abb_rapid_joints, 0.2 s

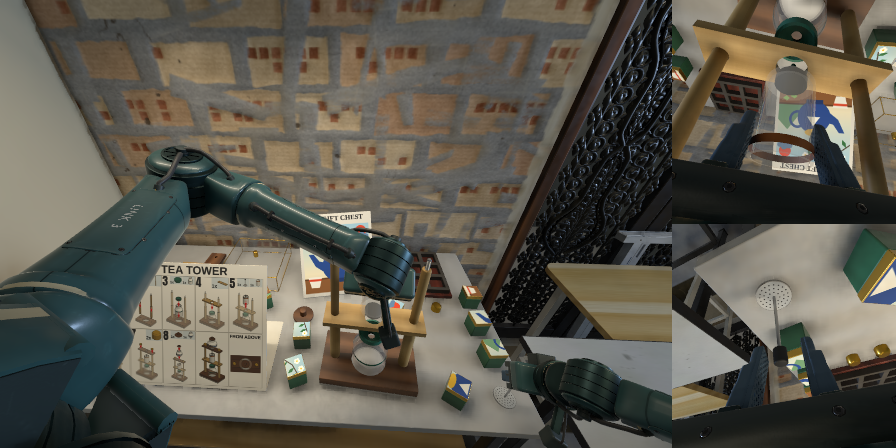R joints 76 39 -113 93 -137 42 -113, 538 -177 95, 48 12 -87, -24 97 0, 34. L joints 95 34 -106 121 53 -87 110, 467 135 279, 55 17 -82, -31 95 -1, 55. Torso joints 488. Base. Head 27 33. Camera 109 41 675, 74 38 -55, 46 -89 0
T_ROB_R: MoveAbsJ [76.0,39.4,-113.4,92.9,-136.9,42.0,-113.1], vmax, fine, tool0;
T_ROB_R: g_MoveTo 34.3;
T_ROB_L: MoveAbsJ [95.2,34.5,-106.2,121.2,53.0,-86.6,109.5], vmax, fine, tool0;
T_ROB_L: g_MoveTo 55.4;
Set_torso [487.6];
Set_base [0.0,0.0,0.0];
Set_head [27.1,33.3];

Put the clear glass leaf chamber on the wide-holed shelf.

T_ROB_R: MoveAbsJ [75.9,39.3,-113.4,92.6,-136.9,41.9,-113.1], vmax, fine, tool0;
T_ROB_L: MoveAbsJ [94.5,34.2,-106.5,120.8,52.2,-86.3,109.8], vmax, fine, tool0;
T_ROB_L: g_MoveTo 39.9;
Set_base [0.0,0.2,0.0];
